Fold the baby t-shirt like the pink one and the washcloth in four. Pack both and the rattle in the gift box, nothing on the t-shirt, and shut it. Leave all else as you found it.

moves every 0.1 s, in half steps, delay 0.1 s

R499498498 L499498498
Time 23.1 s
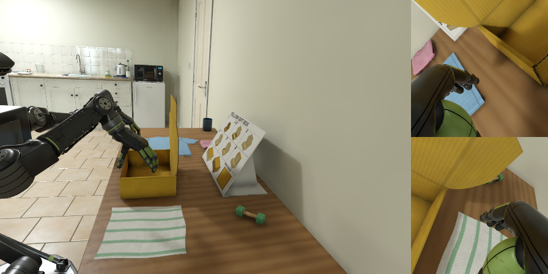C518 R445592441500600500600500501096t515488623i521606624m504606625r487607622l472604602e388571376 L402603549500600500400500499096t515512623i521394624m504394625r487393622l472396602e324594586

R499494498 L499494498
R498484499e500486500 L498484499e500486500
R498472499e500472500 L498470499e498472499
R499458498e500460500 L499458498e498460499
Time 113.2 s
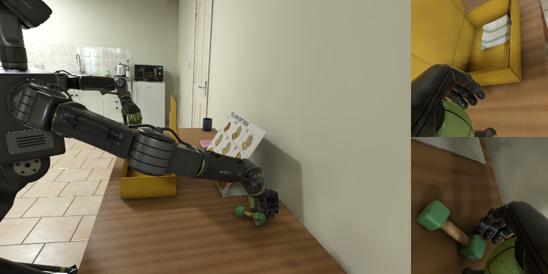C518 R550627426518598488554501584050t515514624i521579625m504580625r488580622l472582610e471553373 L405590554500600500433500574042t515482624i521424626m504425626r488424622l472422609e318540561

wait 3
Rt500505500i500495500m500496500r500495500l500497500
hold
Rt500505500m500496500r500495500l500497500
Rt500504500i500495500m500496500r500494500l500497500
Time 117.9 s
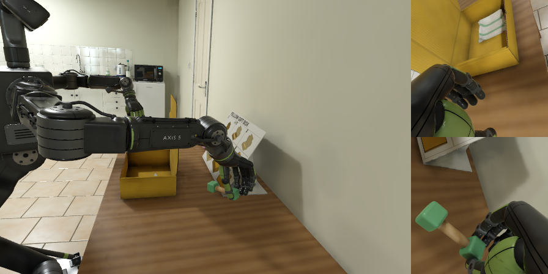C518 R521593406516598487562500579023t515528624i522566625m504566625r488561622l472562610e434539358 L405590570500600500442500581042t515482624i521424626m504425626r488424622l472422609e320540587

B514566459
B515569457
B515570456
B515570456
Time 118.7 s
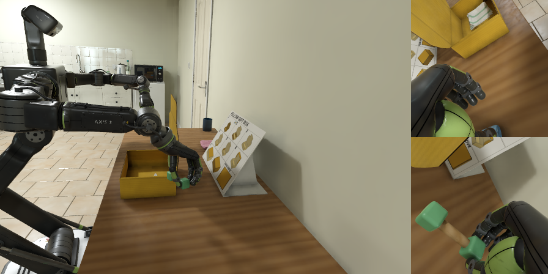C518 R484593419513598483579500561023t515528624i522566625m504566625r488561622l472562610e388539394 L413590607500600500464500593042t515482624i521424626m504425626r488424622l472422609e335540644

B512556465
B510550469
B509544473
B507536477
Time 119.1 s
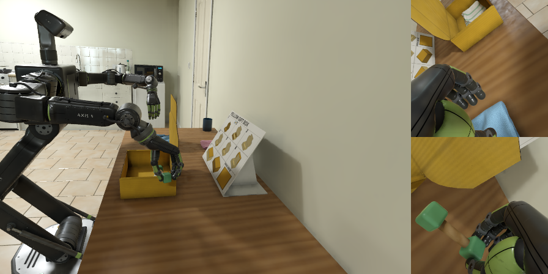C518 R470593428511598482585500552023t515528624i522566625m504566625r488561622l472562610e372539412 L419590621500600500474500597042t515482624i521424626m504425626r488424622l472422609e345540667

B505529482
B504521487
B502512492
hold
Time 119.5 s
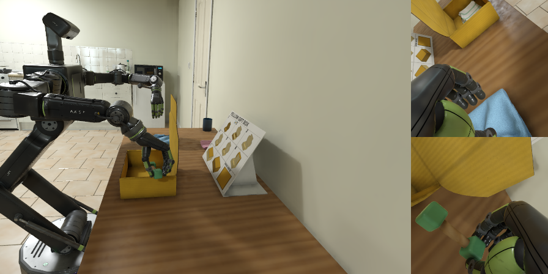C518 R463593433510598481588500547023t515528624i522566625m504566625r488561622l472562610e363539423 L423590629500600500480500598042t515482624i521424626m504425626r488424622l472422609e352540678

hold
hold
hold
Rt503516495i499489497m500495499
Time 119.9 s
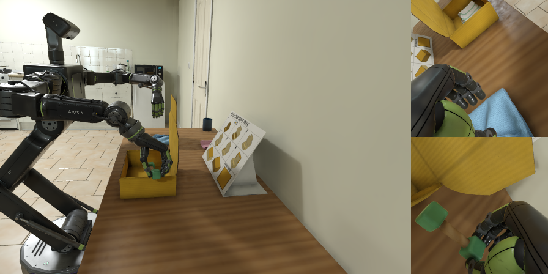C518 R462593432509598482588500547023t515528624i522566625m504566625r488561622l472562610e363539424 L423590629500600500480500598042t515482624i521424626m504425626r488424622l472422609e352540679

hold
hold
hold
R482492520497478503500
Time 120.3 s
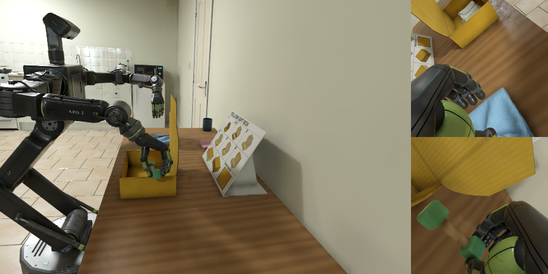C518 R462593432509598481588500547023t516528624i521566625m503566625r488561622l472562610e363539424 L423590629500600500480500598042t515482624i521424626m504425626r488424622l472422609e352540679

R464488539492458506500
R454486551490448507500
R452486551491446508500
R454488549491446508500
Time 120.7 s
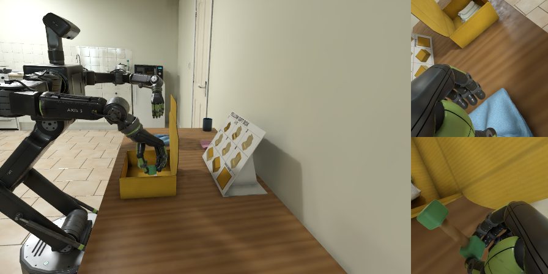C518 R457592439511597479574506567023t516528624i521566625m503566625r488561622l472562610e361538423 L423590629500600500480500598042t515482624i521424626m504425626r488424622l472422609e352540679

R461490549489444509500t501516496
R472490554490444507500
R480492561490446507500
R489498566488446505500
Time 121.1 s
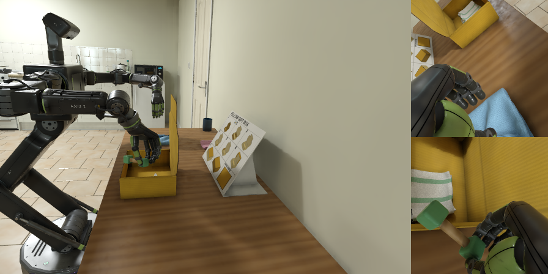C518 R449590449515596477541515590023t515528624i521566625m503566625r488561622l472562610e362538423 L423590629500600500480500598042t515482624i521424626m504425626r488424622l472422609e352540679

R499502568489446503500
R507510575489446503500
R515520577487448502500
R516550567489460501500e560514530
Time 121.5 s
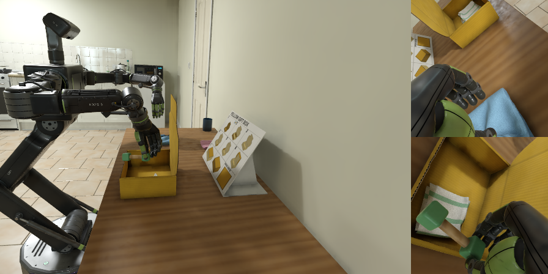C518 R449591464522595476502524597023t515528624i521566625m503566626r488561622l472562610e372540427 L423590629500600500480500598042t515482624i521424626m504425626r488424622l472422609e352540679

R514580552494474500500
R509590528498486499500
R505590506
R503584490
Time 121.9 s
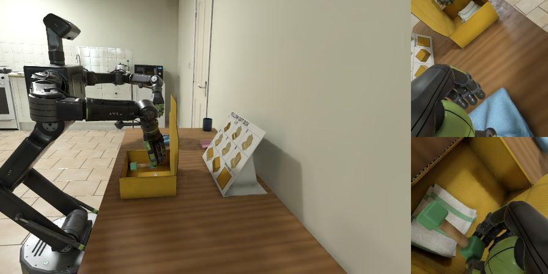C518 R452606475526593476480530593023t515528624i521566625m503566626r488561622l472562610e382544433 L423590629500600500480500598042t515482624i521424626m504425626r488424622l472422609e352540679

R501574490
R500556494
R500538500
R497518503
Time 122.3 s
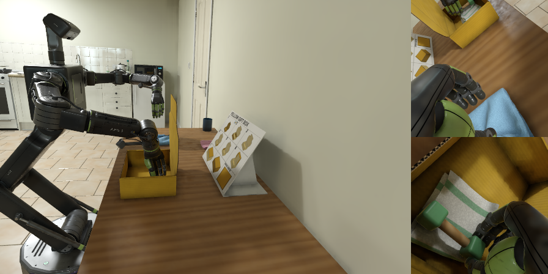C518 R453622473526593476480529594023t515528624i521566625m503566626r488561622l472562610e383549434 L423590629500600500480500598042t515482624i521424626m504425626r488424622l472422609e352540679

R498504501t502518495m501494498r500498500l501499500
hold
hold
hold
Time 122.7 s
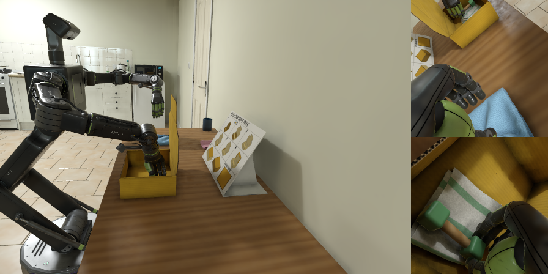C518 R453625474527593476480529593023t515528624i521566625m504566626r488559622l473562610e384550435 L423590629500600500480500598042t515482624i521424626m504425626r488424622l472422609e352540679

Rt502517495i499490498r500501500 Lt500505500i500495500m500494500r500495500l500495500
Rt501508498i500496499m500499499r500506500l499505500
Rt501497500i500504500m500505500r500511500l499511500
Rt500492500i500507500m500507500r500509499l500510500
Rt500491500i500507500m500507500r500509500l501509500
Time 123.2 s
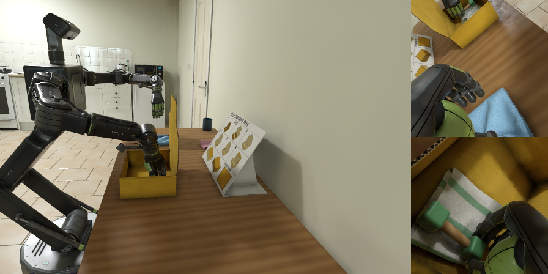C518 R453625474527593476480529593025t515528624i521567626m504567626r488564622l472566610e384550435 L423590629500600500480500598051t515486624i521420626m504420626r488420622l472417609e352540679

Rt500493500r500506500l500506500
Rt500497500m500502500r500505500
hold
R498482501t500501500
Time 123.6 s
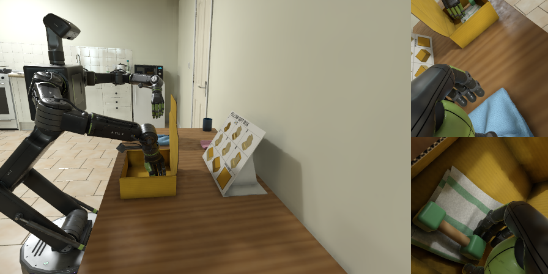C518 R453625474527593476480529594039t515519624i521574626m504574625r488573622l472575610e384550435 L423590629500600500480500598052t515487624i521420626m504419626r488420621l472417609e352540679

R496446507t500501500
R492414514500500500500
R481398524503498503500e494466492
R470400537507498506500
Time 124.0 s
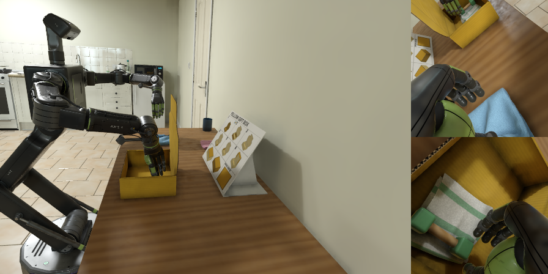C518 R452615475527593476480529593039t515520624i521574626m504574626r488574622l472576610e382547433 L423590629500600500480500598052t515487624i521420626m504419626r488420621l472417609e352540679

R459414555511498512500
R451430569513496514500
R450440577513496512500
R454452587511496512500
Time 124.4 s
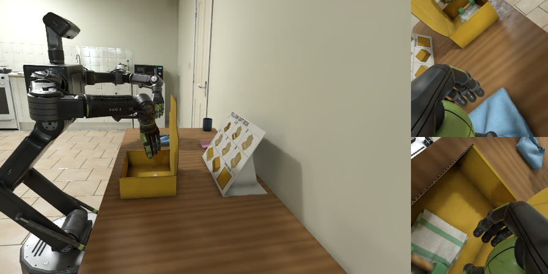C518 R444597486521596484476521595039t515520624i521574626m504574626r488574622l472576610e381542432 L423590629500600500480500598052t515487624i521420626m504419626r488420621l472417609e352539679

R459470597509496511500
R467484605510496509500e542502529
R473490607508498507500e544502534
R477492608507498506500e550506542
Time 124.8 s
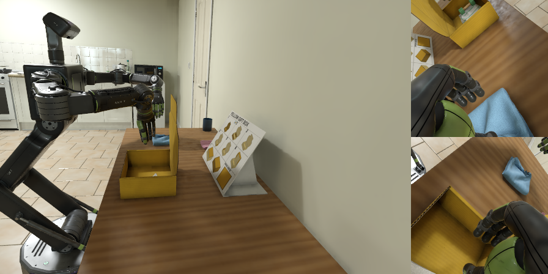C518 R436590507514599491472512595039t515520624i521574626m504574626r488574622l472576610e387542436 L423590629500600500480500598052t515487624i521420626m504419626r488420621l472417609e352540679

R475496609507498506500e553508549
R472500611507498506500e551510552 L507506496501498498500
R474500611509498505500e552510559 L534520483502496494500
R476506610507498504500e551512567 L560538472502494492500
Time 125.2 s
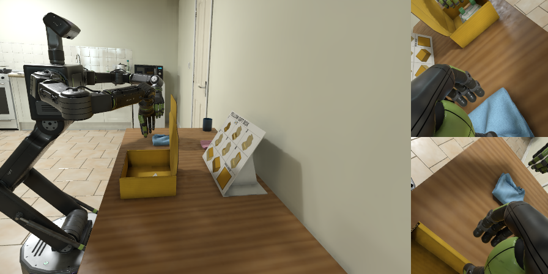C518 R430589530509599496471507595039t515520624i521574626m504574626r488574622l472576610e398544446 L424590629501600500480500598052t515487624i521420626m504419626r488420621l472417609e353539679

R480512611507498504500e550516573 L577544466503492490500
R485516610e547514580 L585542464503490488500
R492522608504500501500e544518586 L587552465503490488500
R498522606504500501500e538516590 L583546466503492488500
